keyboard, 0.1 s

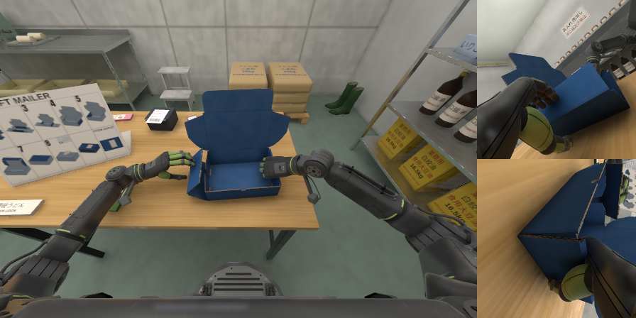R 132 516 385, 5 79 61, -99 11 -6, 6, tips 13 37 123, 21 57 124, 4 58 124, -13 59 121, -28 59 109. L -190 474 359, 80 55 22, -53 83 -16, 64, tips 15 -7 124, 21 -87 125, 4 -86 125, -13 -87 122, -28 -89 109. Base. Head 0 49. Camera 537, 0 75 66, 100 0 0

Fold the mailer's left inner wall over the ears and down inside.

R> x6 L> d10 r4 w1 e1 x1
